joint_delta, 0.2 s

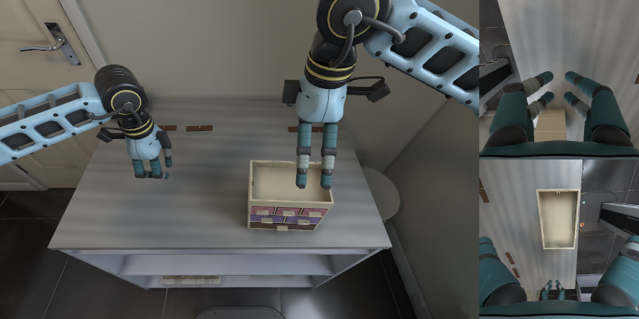R joints 90 38 -69 113 -82 110 78, 402 -116 301, 0 0 -100, -100 5 0, 112, tips 19 -94 113, 19 95 113, -19 94 113, -19 -94 113. L joints 76 53 -79 111 -98 93 55, 445 195 158, 0 0 -100, 100 -5 0, 16, tips 19 16 131, 19 -16 131, -19 -16 131, -19 16 131. Torso joints 709. Base. Head 0 53. Camera 128 0 611, 60 0 -80, 0 -100 0

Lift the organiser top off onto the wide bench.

R491504492507490490499500t500500500i500499500m500500500r500500500 L490499494498489489499501t500500500i500500500m500500500 T472 B500500500
